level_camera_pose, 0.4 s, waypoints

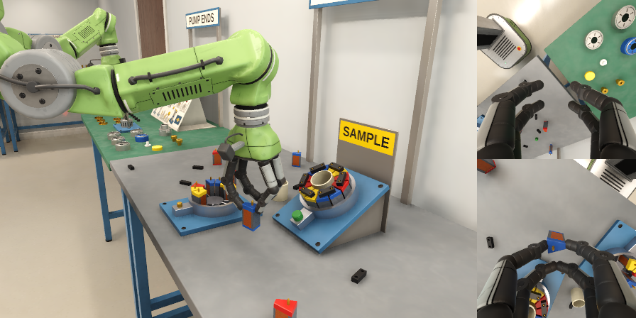R 29 277 605, 5 100 6, -84 1 54, 22, tips 18 -18 146, 18 19 146, -18 5 141, -18 -5 141. L -411 184 1246, 14 99 -3, 19 0 98, 40, tips 18 28 147, 18 -28 147, -18 -28 146, -18 28 147. Base. Camera 1263, 0 31 95, 100 1 0
R507569401505600506416501554022t500500500i500500500m500500500r500500500 L397546561514599497519500598040t500500500i500500500m500500500r500500500 B500500500

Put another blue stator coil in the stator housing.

R500564413506600504453500588007t500519492i500471487m500488494r500512494 Lr500499500
